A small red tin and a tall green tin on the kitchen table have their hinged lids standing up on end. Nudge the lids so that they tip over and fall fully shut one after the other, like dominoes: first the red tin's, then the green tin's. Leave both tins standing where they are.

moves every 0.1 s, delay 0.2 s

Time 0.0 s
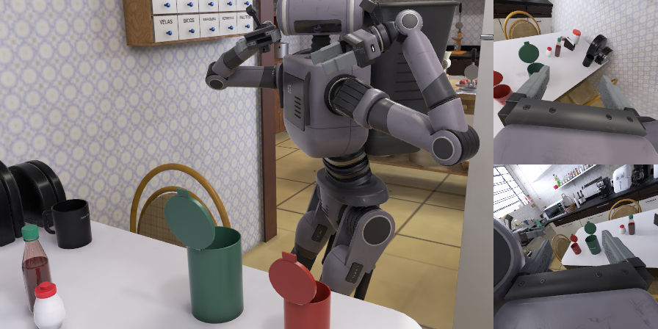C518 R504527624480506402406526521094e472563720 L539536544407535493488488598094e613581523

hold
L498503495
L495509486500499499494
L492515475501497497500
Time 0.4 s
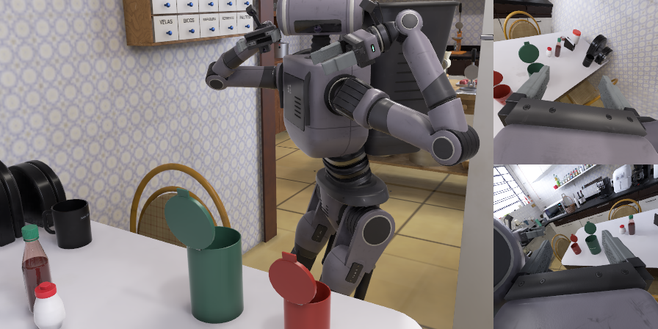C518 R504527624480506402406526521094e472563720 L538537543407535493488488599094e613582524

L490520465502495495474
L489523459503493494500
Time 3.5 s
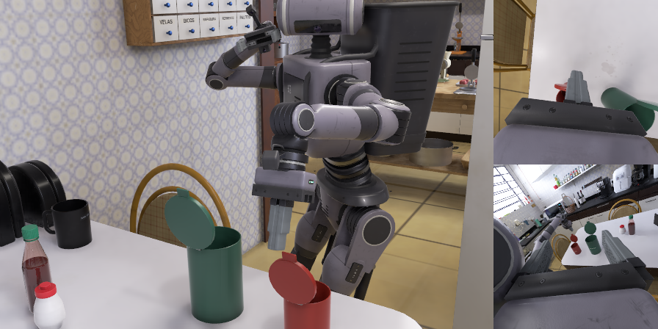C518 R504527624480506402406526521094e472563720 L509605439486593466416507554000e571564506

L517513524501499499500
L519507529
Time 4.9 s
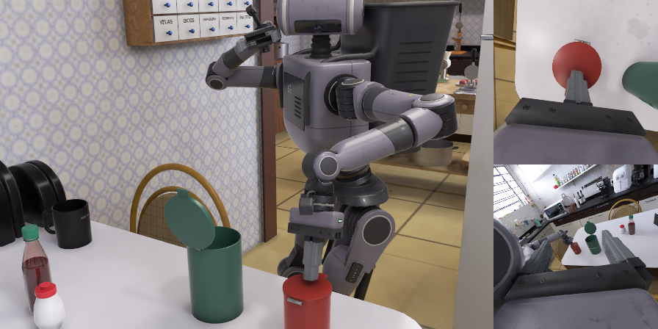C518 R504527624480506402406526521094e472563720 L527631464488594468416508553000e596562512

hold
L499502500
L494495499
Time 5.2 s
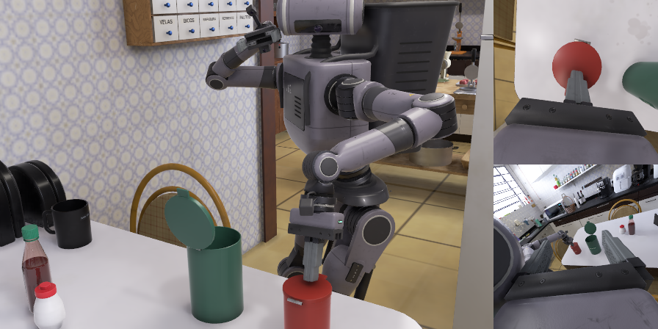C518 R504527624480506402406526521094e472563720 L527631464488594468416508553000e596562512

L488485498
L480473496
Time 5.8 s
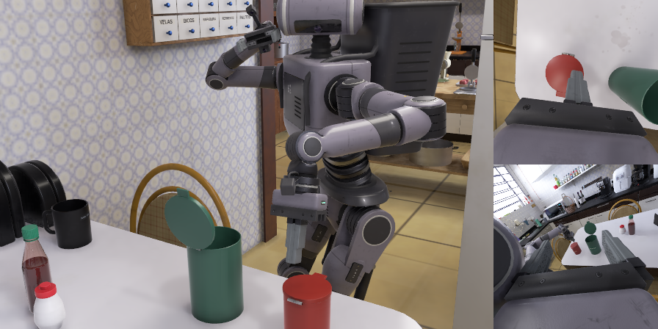C518 R504527624480506402406526521094e472563720 L515616461487594469416506554000e587563509

L463463491501501503500
L462464492500501503500
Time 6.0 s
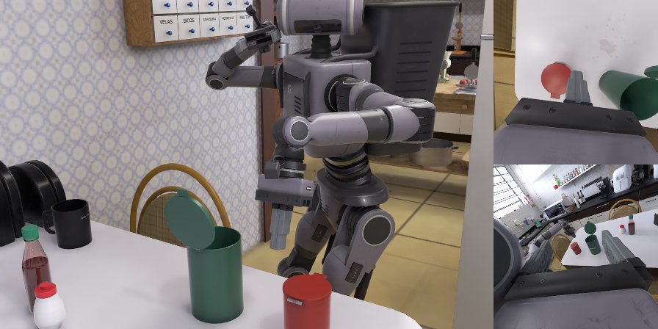C518 R504527624480506402406526521094e472563720 L507608459485594470416504554000e580564507

L462466493500501503500
L460467494500501503500
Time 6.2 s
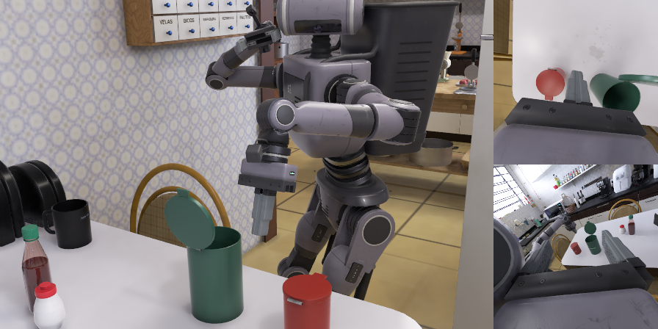C518 R504527624480506402406526521094e472563720 L498600458483594470416502555000e570563506

L458468497500502503500e454485506
L456470501500502503500
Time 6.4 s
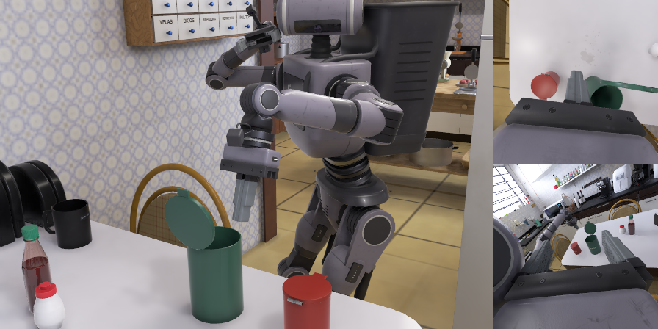C518 R504527624480506402406526521094e472563720 L490593456480594471417500556000e560562507

L456472505499501503500
L458480511499500503500
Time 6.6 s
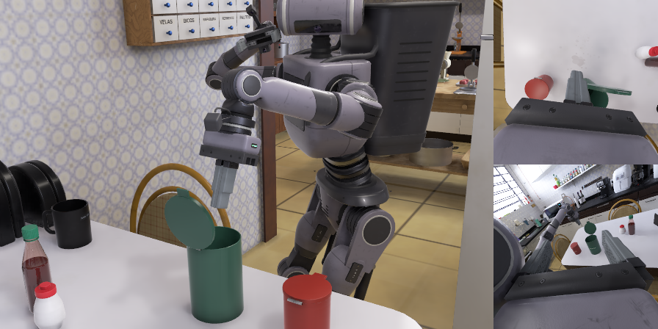C518 R504527624480506402406526521094e472563720 L480586457478594472418497557000e549558509

L462488516500500502500
L472495517
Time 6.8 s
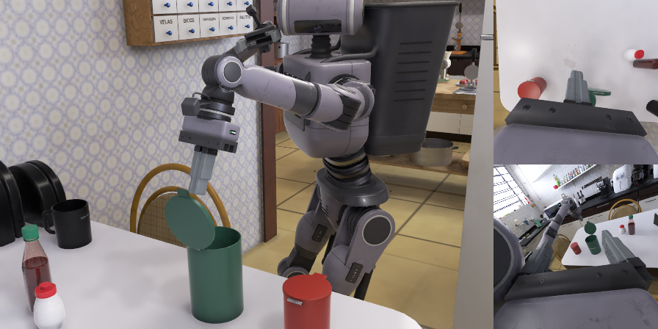C518 R504527624480506402406526521094e472563720 L470581459476593472418496557000e540554513

L482500515500501501500
L492502508
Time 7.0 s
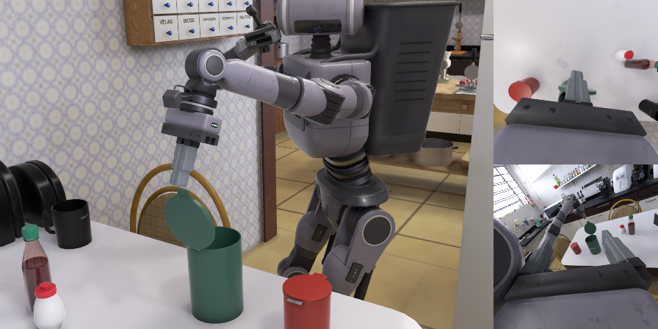C518 R504527624480506402406526521094e472563720 L464580463475593472418495557000e535553516

hold
hold
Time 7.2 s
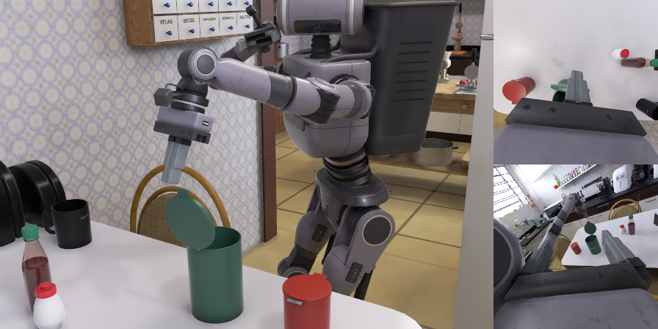C518 R504527624480506402406526521094e472563720 L462581465475593473419495558000e534553516

hold
L500512501
L501524503
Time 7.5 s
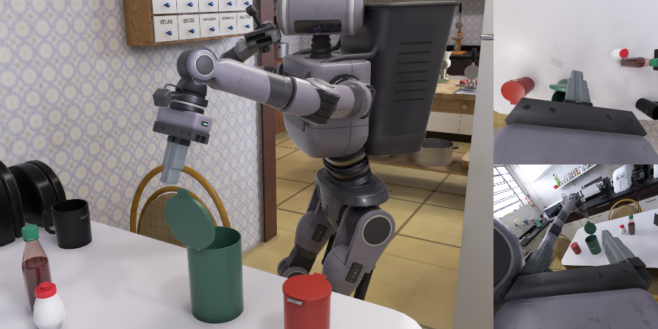C518 R504527624480506402406526521094e472563720 L462580465474593473419495558000e534553516

L506527508
L512523517501499499500
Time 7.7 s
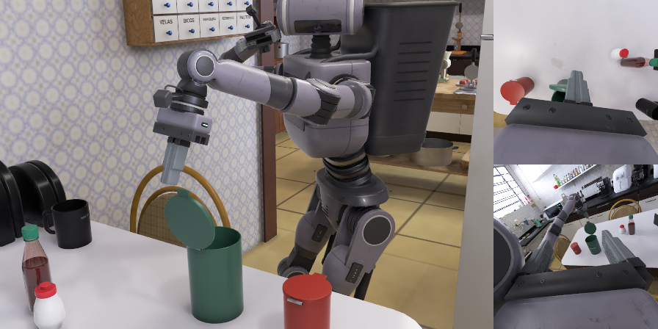C518 R504527624480506402406526521094e472563720 L462584466474593473419495558000e536556514

L517514525
L520507529502500499500
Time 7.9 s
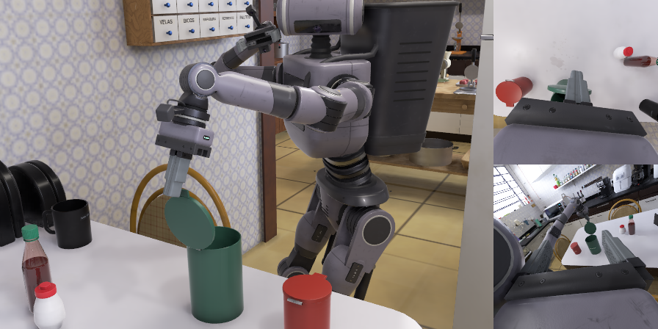C518 R504527624480507402406526521094e472563720 L463590468475593472419495558000e542559511

L521508530
L519507530
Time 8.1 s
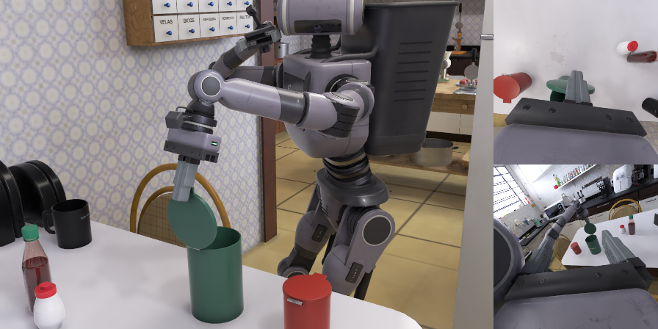C518 R504527624480506402406526521094e472563720 L467592474475593473418495557000e549561509

L519511529502500499500
L518516527
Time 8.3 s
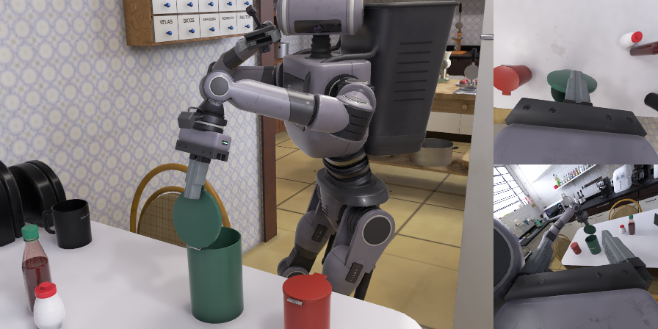C518 R504528624480507402406526521094e472563720 L472594480475593474418495557000e555562508

L516522524502500499500
L514526521
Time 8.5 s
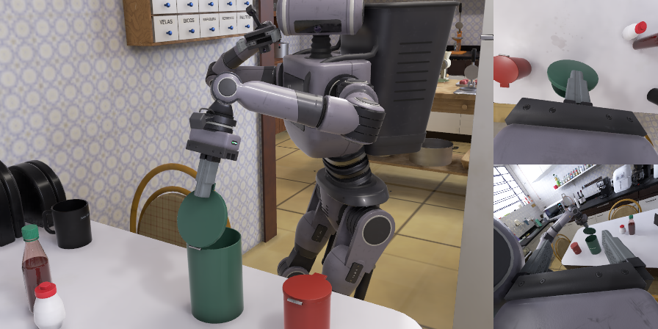C518 R504527624480506402406526521094e472563720 L476596487476594475418494557000e560563507

L510528516
L507527511501500499500
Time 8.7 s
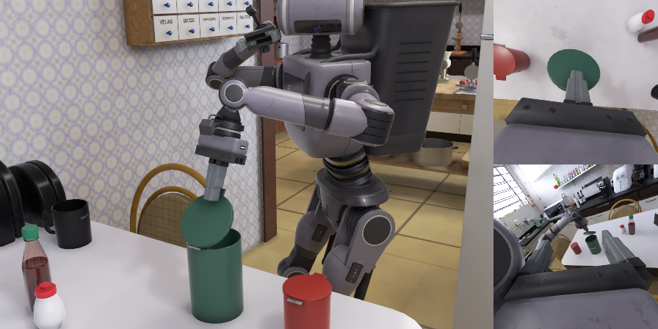C518 R504527624480506402406526521094e472563720 L479601492476594475418494557000e564564506

L505524507
L503519504501500500500
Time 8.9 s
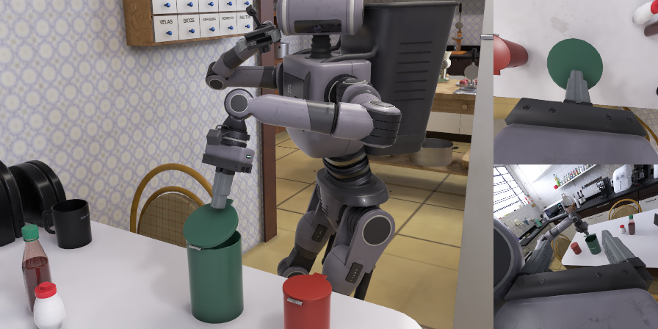C518 R504527624480506402406526521094e472563720 L482608495476594476418494557000e566565506

L501515502
L500511501
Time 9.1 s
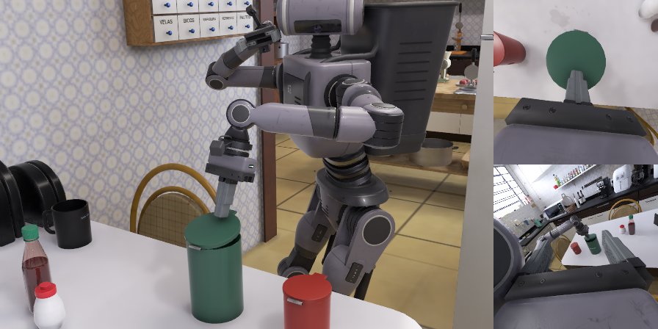C518 R504527624480506402406526521094e472563720 L482613496477594476418494557000e567566506

L500506501
hold
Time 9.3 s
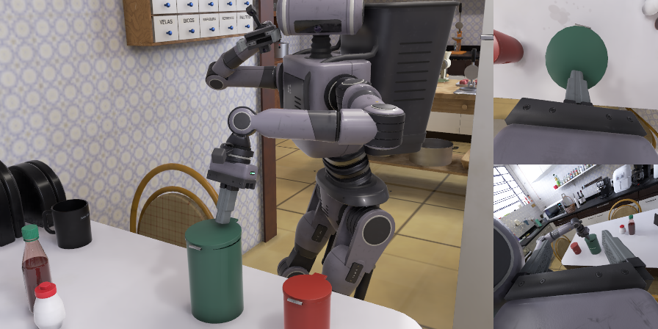C518 R504527624480506402406526521094e472563720 L483616497477594477418494557000e568566506

hold
L501492500500500500535
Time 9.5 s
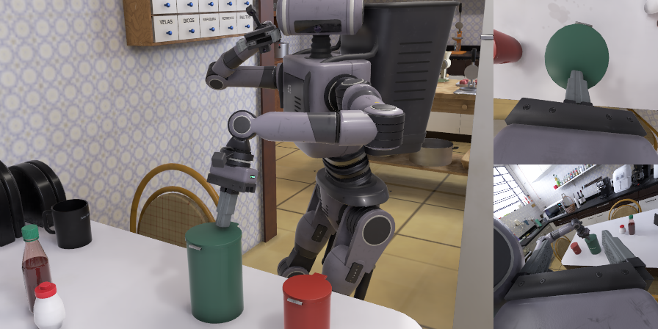C518 R504527624480506402406526521094e472563720 L483616497477594476418494557000e568566506

L502481501500500500540
L504470503500500500540
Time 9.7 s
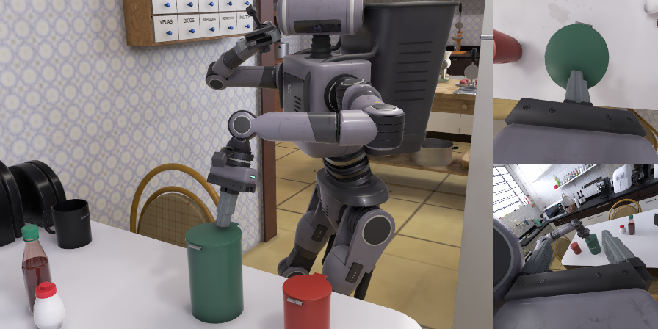C518 R504527624480506402406526521094e472563720 L483616497477594477418494557000e568566506

L507464507500500500540
L512461512500500500540
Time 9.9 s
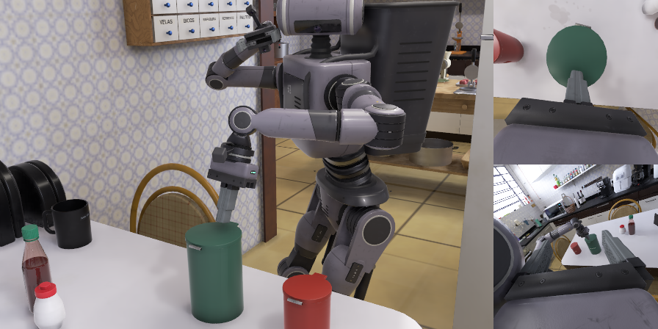C518 R504527624480506402406526521094e472563720 L483611497477594477418494557022e568565506

L516461516500500500540
L518468518500500499518
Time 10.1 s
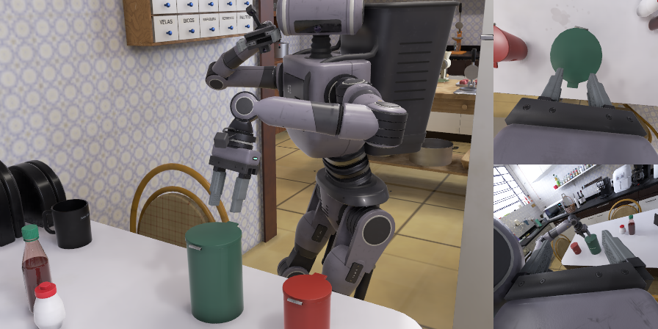C518 R504527624480506402406526521094e472563720 L485602499476594477418494557061e569564506

L519475518
L516482515500500500500
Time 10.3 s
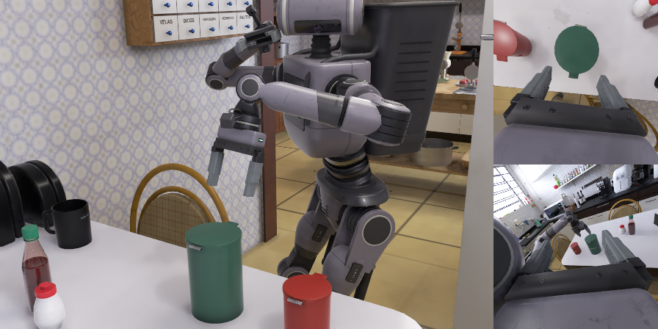C518 R504527624480506402406526521094e472563720 L489594503476594477418493557094e571563506

L511488511
L506494506
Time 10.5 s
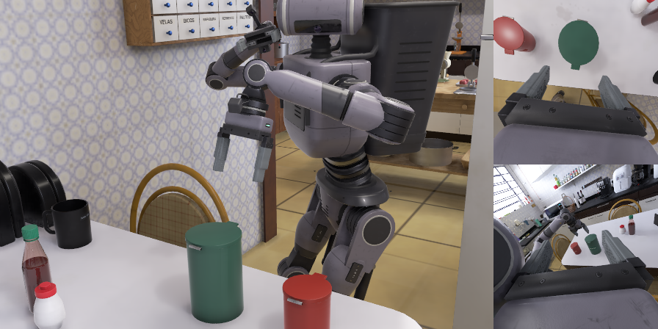C518 R504527624480506402406526521094e472563720 L493589507477594476418494557094e573562506

hold
hold
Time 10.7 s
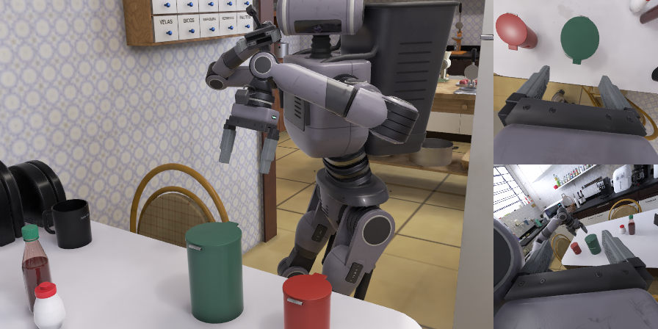C518 R504527624480506402406526521094e472563720 L495586509476594476418494557094e573562506

hold
hold
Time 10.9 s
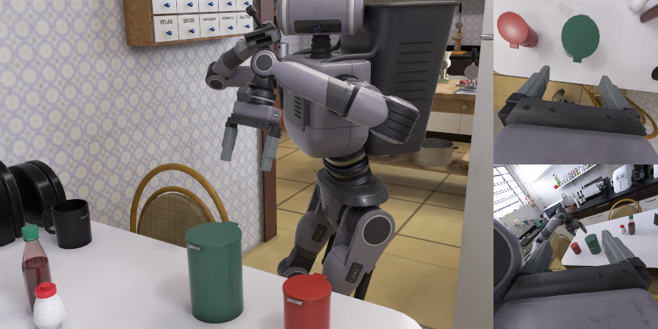C518 R504527624480506402406526521094e472563720 L495586509476594477418494557094e573562506

hold
hold
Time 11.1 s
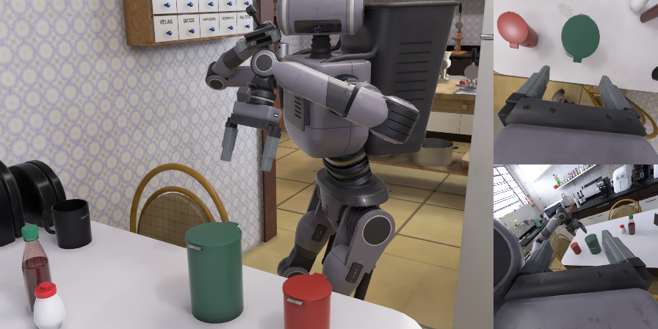C518 R504527624480506402406526521094e472563720 L495586509476594477418494557094e573562506

hold
hold
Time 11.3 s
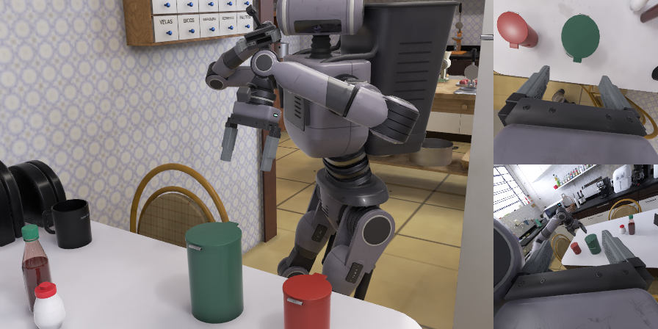C518 R504527624480506402406526521094e472563720 L495586509476594477418494557094e573562506

hold
hold
